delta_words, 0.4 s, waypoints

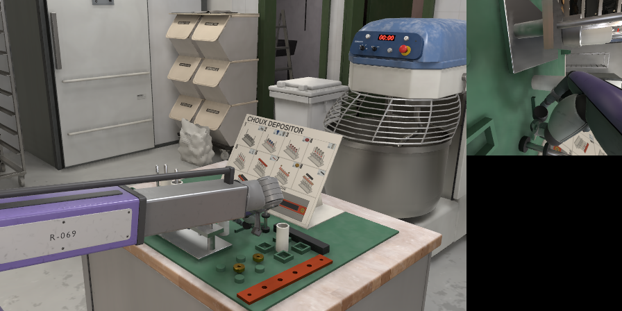R 38 597 1260, 29 74 60, -90 0 44, 5, tips 15 29 122, 15 65 122, 7 33 70, -8 29 64, -17 31 56. Base. Camera 1550, 0 30 95, 100 0 0

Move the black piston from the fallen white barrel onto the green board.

R left 2 down 20 near 5 tipaway 0 close 5t500513496i502488497m500500499r500500498l501500501 B500500500
